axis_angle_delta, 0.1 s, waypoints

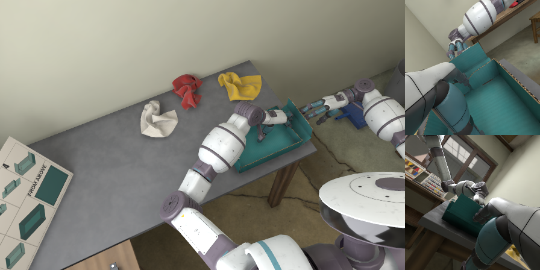R 707 -312 767, -1 68 -73, -1 73 68, 119, tips 21 -14 152, 29 126 155, 6 131 154. L 699 -132 767, 2 -13 -99, -16 98 -13, 119, tips 23 19 150, 29 -129 154, 6 -134 152. Base. Camera 47 354 2007, 51 -12 -85, -29 -96 -4

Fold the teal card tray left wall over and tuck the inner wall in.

right position: 0.1 0.1 -0.1; rotation: 0.32 0.95 0.05 0.3; thumb: 0.0 0.1 0.1; index: 0.1 0.8 -0.3; middle: 0.0 0.0 0.1
left position: 0.0 0.0 -0.6; rotation: -0.97 -0.21 -0.10 1.5; thumb: -0.1 -0.2 0.0; index: 0.0 -0.5 -0.2; middle: 0.0 0.1 0.0
base: 0.0 0.0 0.0
